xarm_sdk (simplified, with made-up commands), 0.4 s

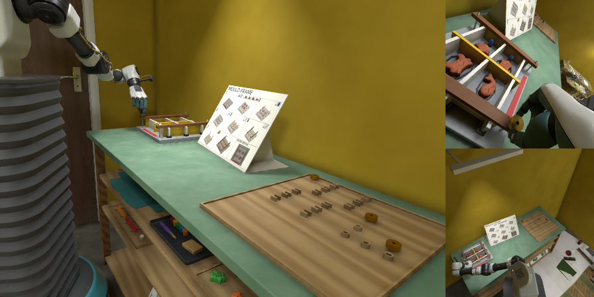R 509 -365 877, 0 -1 -100, -88 -47 0, 10, tips 16 29 124, 15 65 125, 7 45 63, -10 43 56, -22 42 51. Base. Camera -1021 -608 1126, 96 -11 -27, -10 -99 5
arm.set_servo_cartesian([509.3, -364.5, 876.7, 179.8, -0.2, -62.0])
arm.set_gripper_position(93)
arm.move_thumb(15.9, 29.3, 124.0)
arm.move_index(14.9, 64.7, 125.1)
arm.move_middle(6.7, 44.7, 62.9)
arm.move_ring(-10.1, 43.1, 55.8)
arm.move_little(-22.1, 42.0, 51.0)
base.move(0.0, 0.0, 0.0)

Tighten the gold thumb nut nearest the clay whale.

arm.set_servo_cartesian([509.7, -364.6, 876.5, 179.8, -0.1, -53.7])
arm.set_gripper_position(127)
arm.move_thumb(15.7, 25.7, 124.2)
arm.move_index(14.9, 68.3, 125.4)
arm.move_middle(6.7, 44.3, 63.0)
arm.move_ring(-10.4, 42.5, 56.0)
arm.move_little(-21.7, 42.1, 51.2)
base.move(0.1, 0.0, 0.0)
